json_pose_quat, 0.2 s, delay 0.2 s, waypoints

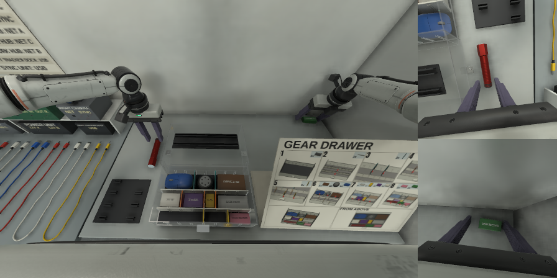R 670 -508 21, 36 -4 -93, -11 -99 0, 94. L 512 231 52, 0 0 -100, 0 100 0, 42. Base. Head 0 52. Camera 145 0 516, 62 0 -79, 0 -100 0
{"right": {"position": [0.670, -0.508, 0.021], "rotation": [0.010, 0.982, -0.053, 0.182], "gripper": 0.094}, "left": {"position": [0.512, 0.231, 0.052], "rotation": [0.000, -0.001, -1.000, 0.000], "gripper": 0.042}, "base": [0.000, 0.000, 0.000], "head": [0.001, 0.907]}

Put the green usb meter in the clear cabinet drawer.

{"right": {"position": [0.670, -0.508, 0.022], "rotation": [0.011, 0.982, -0.053, 0.182], "gripper": 0.088}, "left": {"position": [0.513, 0.230, 0.052]}, "head": [0.019, 0.901]}
